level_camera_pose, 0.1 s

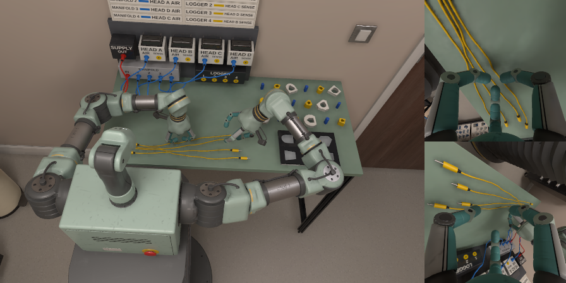R 121 1036 689, -55 84 1, -84 -55 2, 59, tips 0 -38 147, 32 19 146, -32 19 146. L -78 1141 730, 0 100 0, -19 0 98, 19, tips 0 18 132, 15 -8 132, -15 -9 133. Base. Camera 2035, 4 85 53, 100 -5 0
R530759422445584501416445502059t500500500i500500500m500500500 L480785433500600500481500598019t500500500i500500500m500500500 B500500500

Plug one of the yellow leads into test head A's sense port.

L480791431500600500480500598019i501500500m500500501
